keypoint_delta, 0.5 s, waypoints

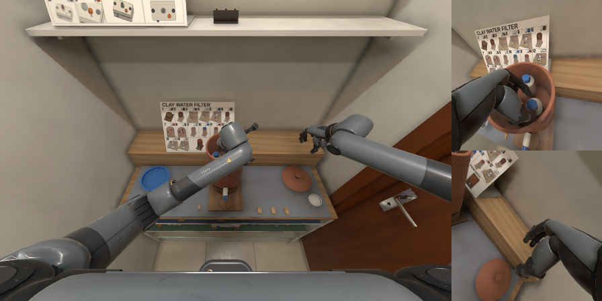R 375 509 458, 10 99 5, -27 -2 96, 52, tips 17 12 124, 27 81 125, 6 81 124, -13 41 66. L 34 522 435, 32 95 4, 59 -17 -79, 17, tips 17 -23 124, 26 -69 125, 6 -44 74, -13 -40 66. Base. Head 0 50. Camera 875, 0 77 64, 100 0 0

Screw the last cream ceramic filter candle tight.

R500500500501500495499500504t500500500i500500500m500500500r500500500 L500517500496500503502499496t500499500i500500500m500500500r500499499 B500500500 E501500
